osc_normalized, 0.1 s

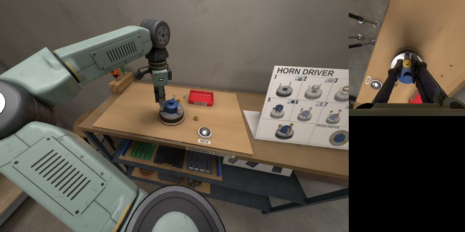R 652 67 122, -1 1 -100, 96 29 0, 20. Base. Camera 237 1 437, 71 1 -70, 2 -100 0

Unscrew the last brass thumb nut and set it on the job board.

[0.012, 0.019, 0.050, 0.000, 0.000, -0.055, 0.81, 0.000, 0.000, 0.000]
